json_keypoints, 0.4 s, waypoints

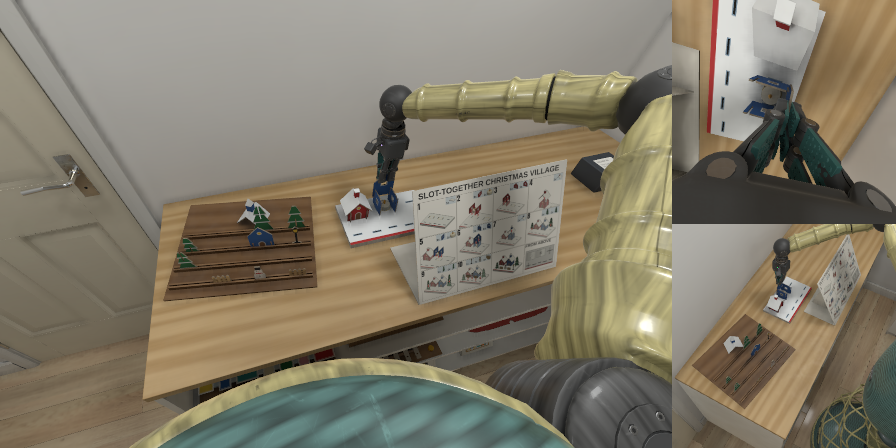R 740 -467 126, 0 0 -100, 99 -14 0, 2. Base. Head -24 49. Camera 122 -32 742, 61 -26 -75, -40 -92 0
{"arm": {"points": [740.1, -466.8, 245.7, 728.9, -465.0, 125.7, 751.1, -468.2, 125.6]}, "base": [0.0, 0.0, 0.000], "head": [-0.411, 0.847]}

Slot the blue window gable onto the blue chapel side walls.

{"arm": {"points": [737.2, -466.9, 241.5, 726.7, -465.3, 121.6, 746.5, -468.1, 121.5]}, "base": [-0.1, 0.0, 0.000]}
